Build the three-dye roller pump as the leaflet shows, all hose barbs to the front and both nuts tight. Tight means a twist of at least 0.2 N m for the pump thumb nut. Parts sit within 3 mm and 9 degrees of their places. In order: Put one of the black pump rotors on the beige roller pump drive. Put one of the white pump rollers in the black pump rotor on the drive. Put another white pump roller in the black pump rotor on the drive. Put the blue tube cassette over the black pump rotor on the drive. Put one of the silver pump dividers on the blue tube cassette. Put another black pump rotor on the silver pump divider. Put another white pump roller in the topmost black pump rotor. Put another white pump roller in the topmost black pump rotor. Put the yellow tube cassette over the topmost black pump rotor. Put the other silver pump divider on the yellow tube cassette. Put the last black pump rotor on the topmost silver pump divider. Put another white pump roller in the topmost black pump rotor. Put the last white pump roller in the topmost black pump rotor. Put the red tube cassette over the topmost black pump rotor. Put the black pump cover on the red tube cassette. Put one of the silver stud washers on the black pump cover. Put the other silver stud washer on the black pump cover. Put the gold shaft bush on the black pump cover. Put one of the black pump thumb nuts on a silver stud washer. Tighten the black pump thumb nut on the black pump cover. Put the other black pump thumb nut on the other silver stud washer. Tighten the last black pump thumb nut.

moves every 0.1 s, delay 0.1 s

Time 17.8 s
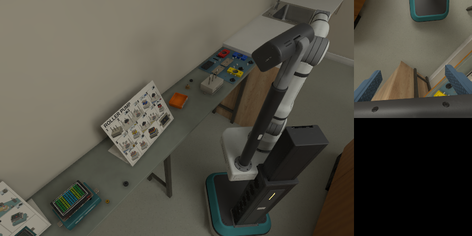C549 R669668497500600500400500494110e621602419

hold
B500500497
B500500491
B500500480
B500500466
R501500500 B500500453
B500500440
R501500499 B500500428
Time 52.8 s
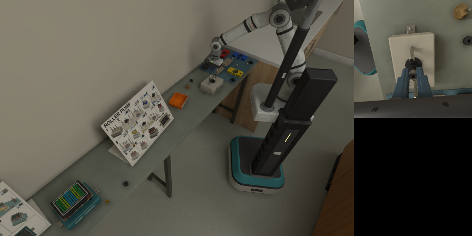C549 R563732554500600500423500564012e634618529

R500524500
R501517500
R501511500
R500509500
R500508500
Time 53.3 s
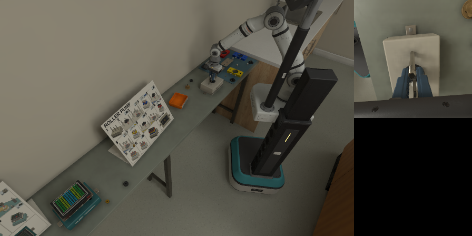C549 R564742554500600500423500564012e629622530

R500507500
R500506500
R500506500
R500506500
R500505500
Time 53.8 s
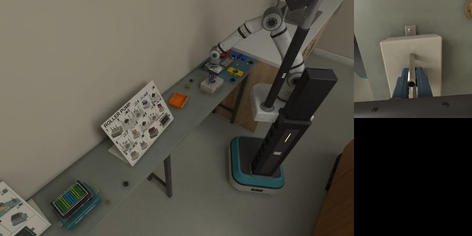C549 R563746554500600500423500564012e627624531

R500504500
hold
R500501500
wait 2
R500500500500500500514
R500500500500500500507
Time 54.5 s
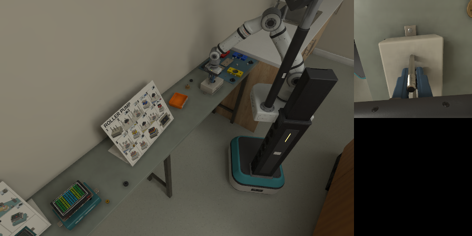C549 R563747554500600500423500564012e626625531

hold
hold
hold
hold
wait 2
R500486500
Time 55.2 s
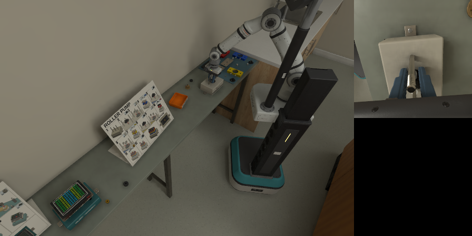C549 R563748554500600500423500564019e626625531

R500471500500500500540
R501454500500500500540
R504447505500502500540
R516457523500507500540
R530475542500513500540
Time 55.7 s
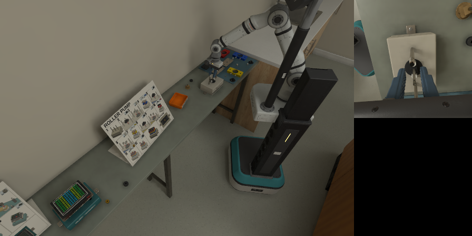C549 R564732554500600500424500565029e634618529

R539492553500518500535
R540500556500521499500
R541506555500523499500
R540509556500525500500
R541511556501526500500
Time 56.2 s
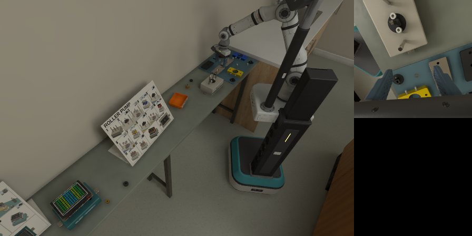C549 R582726578500600500447500585073e645615537

R541511555501527499500
R540513555500528499500
R540514555500529500500
R540515555501529500500
R540516554501529500500
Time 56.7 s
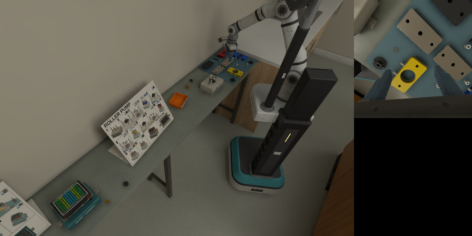C549 R602732606500600499493501600073e651617551

R539518554501528499500
R540519555501526499500
R539520554501524500500
R539521552501523500500
R536523549500519500500
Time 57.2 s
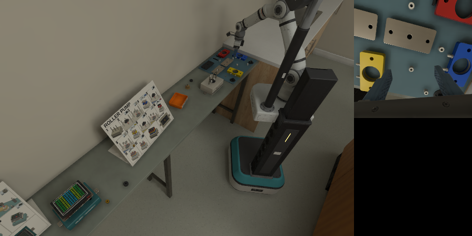C549 R623740634500600500539500592073e656626568

R533524545500516500500
R527524538501511500500
R521522529501507499500
R513520519
R508517511
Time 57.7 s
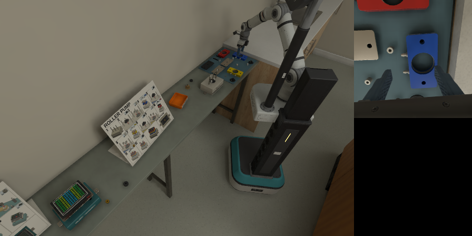C549 R638752654500600500561500579073e661638584

R504510505
hold
hold
hold
hold
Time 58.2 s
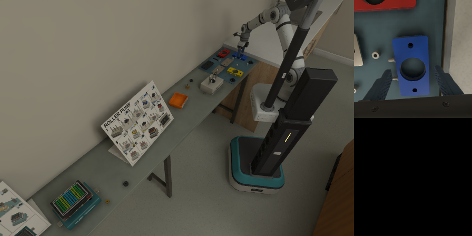C549 R640756657500600500561500579073e662642587

R500505500
R500510500
R501512500
R500509500
R500506499
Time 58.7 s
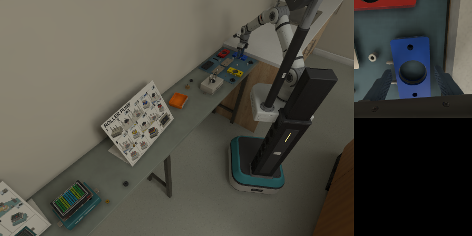C549 R640760658500600500561500579073e661643588

R500504499
hold
hold
R500500500500500500473
hold
hold
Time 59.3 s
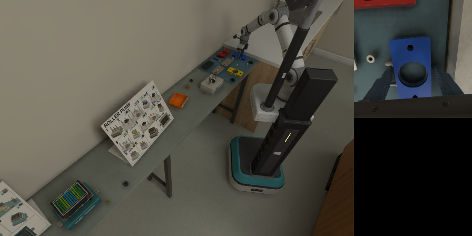C549 R640762657500600500561500579073e661644589

hold
hold
hold
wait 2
R496489495500498500500
R491479488500496500500
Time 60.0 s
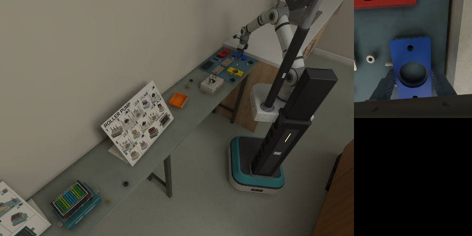C549 R640762657500600500561500579059e661644589

R482472476500492500500
R475473465500488500500
R470474459500484500500
R469476457500482500500
R469478457499481500500
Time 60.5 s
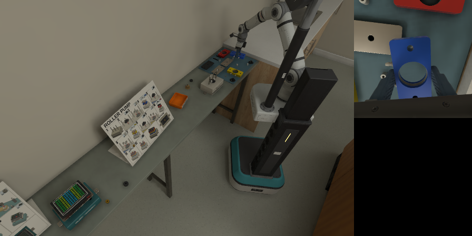C549 R629749642500600501545499589059e658633578

R470479459499480500500
R471481461499480500500
R472482462499480501500
R473483462499480500500
R474484463500480500500
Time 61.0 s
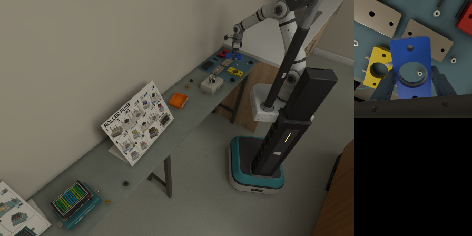C549 R614739622500600500511500599059e653623563

R474485464500480500500
R474485464499480500500
R473485464499480500500
R473486464500480500500
R473486463500480501500
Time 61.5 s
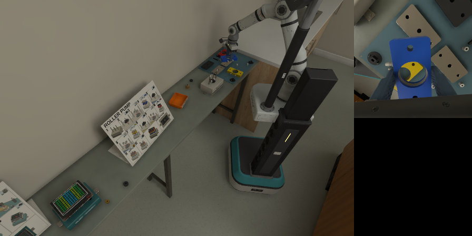C549 R601732604501600500476500597059e650617551

R473486462499480500500
R471485460499480500500
R470486459500480500500
R468486456500480501500
R467487455499481500500
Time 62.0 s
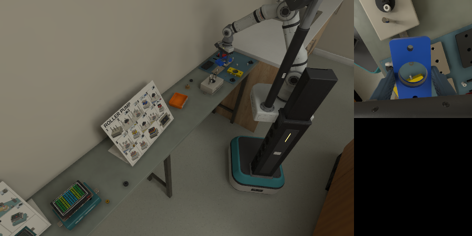C549 R586725584500600501443500582059e648614539

R467489455499483500500
R468492456499486500500
R472496461500490500500
R477500468500494500500
R484507478
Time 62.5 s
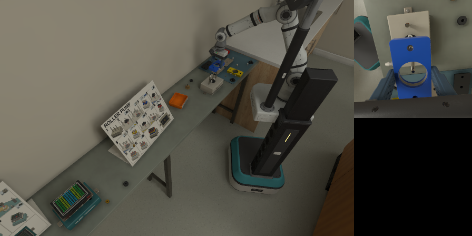C549 R570721562501600501424500565059e643614530

R490509487499499501500
R495507494
hold
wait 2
R501501501
R501503501
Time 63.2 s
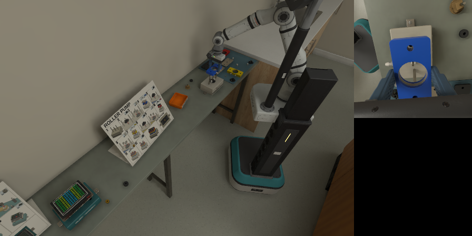C549 R566724557500600500423500564059e639616529

R501504500
R500504500
R500504500
R500504500
R500504500
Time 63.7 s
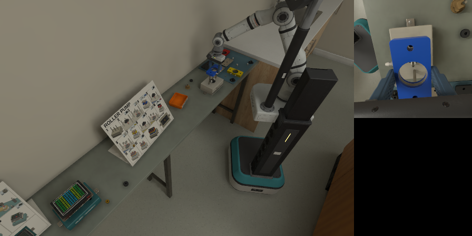C549 R567726557500600500423500564059e638616529

R500504500
R500503500
hold
hold
hold
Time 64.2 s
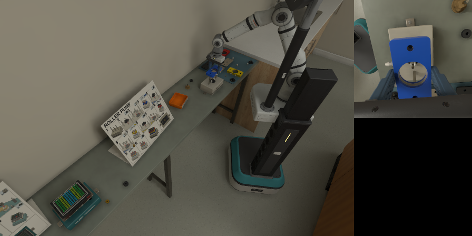C549 R566727557500600500423500564059e637617530

R501508500
R501518500
R500529500
R500533500
R500532500
R500526500
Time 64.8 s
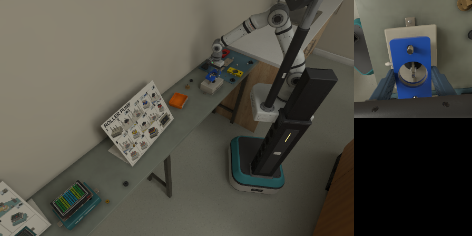C549 R567738557500600500423500564060e633620531

R501518499
R501513500
R500508500
R500505500500500500515
R500502500500500500509
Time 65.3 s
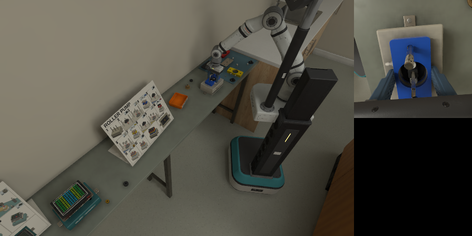C549 R567747557500600500423500564059e628624533

hold
hold
R500500500
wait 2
R500489500
R500476500
